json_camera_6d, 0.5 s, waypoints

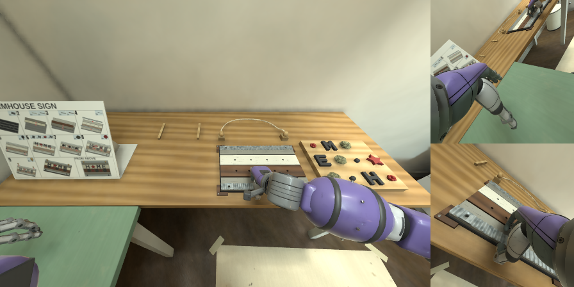R 147 164 545, 0 68 73, 1 -73 68, 21, tips 17 22 107, 17 72 107, 6 44 68, -10 41 62. L -458 248 305, 0 69 73, -50 63 -59, 96, tips 15 12 123, 21 -106 124, 4 -106 125, -13 -107 122. Base. Head 0 47. Camera 500, 0 -69 -73
{"right": {"position": [0.147, 0.164, 0.545], "rotation": [-1.000, -0.003, 0.007, 0.007, -0.730, 0.684], "gripper": 0.021, "thumb": [0.017, 0.022, 0.107], "index": [0.017, 0.072, 0.107], "middle": [0.006, 0.044, 0.068], "ring": [-0.010, 0.041, 0.062]}, "left": {"position": [-0.458, 0.248, 0.305], "rotation": [0.864, 0.366, -0.347, -0.504, 0.628, -0.593], "gripper": 0.096, "thumb": [0.015, 0.012, 0.123], "index": [0.021, -0.106, 0.124], "middle": [0.004, -0.106, 0.125], "ring": [-0.013, -0.107, 0.122]}, "base": [0.000, 0.000, 0.000], "head": [0.000, 0.816]}

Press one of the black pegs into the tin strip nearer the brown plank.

{"right": {"position": [0.147, 0.159, 0.539], "rotation": [-1.000, -0.003, 0.007, 0.007, -0.730, 0.683], "gripper": 0.021, "thumb": [0.017, 0.021, 0.107], "index": [0.017, 0.072, 0.107], "middle": [0.006, 0.044, 0.073], "ring": [-0.010, 0.041, 0.066]}, "left": {"position": [-0.458, 0.249, 0.306], "rotation": [0.867, 0.355, -0.351, -0.499, 0.632, -0.593], "gripper": 0.096, "thumb": [0.015, 0.012, 0.123], "index": [0.021, -0.106, 0.124], "middle": [0.004, -0.106, 0.125], "ring": [-0.013, -0.107, 0.122]}, "base": [0.001, 0.000, 0.000], "head": [0.000, 0.817]}
